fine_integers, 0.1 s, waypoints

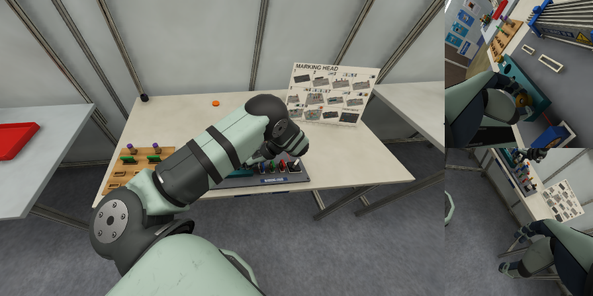R 322 -485 182, 0 0 -100, 57 82 0, 51, tips 12 8 104, 20 71 105, 5 71 105, -8 34 56. L 468 197 59, 0 0 -100, 68 -73 0, 21, tips 14 -22 104, 20 -55 106, 5 -56 106, -8 -34 48. Base. Head 40 52. Camera 112 46 653, 47 40 -78, 64 -76 0
32202,-48512,18226,9466,29937,27,5064,1233,760,10438,2014,7076,10534,503,7092,10527,-818,3385,5564,46825,19689,5923,-29192,-11525,54,2081,1438,-2200,10433,2023,-5520,10551,531,-5563,10554,-819,-3434,4800,0,0,0,7003,9007

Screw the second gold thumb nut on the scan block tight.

32212,-48499,18225,9466,29935,11,5046,1237,681,10450,2018,7094,10534,501,7110,10530,-816,3385,5573,46778,19702,6007,-31266,2931,28,666,1365,-4487,9635,1818,-4216,10141,485,-4308,10052,-818,-3522,4683,60,30,-3,6946,8999
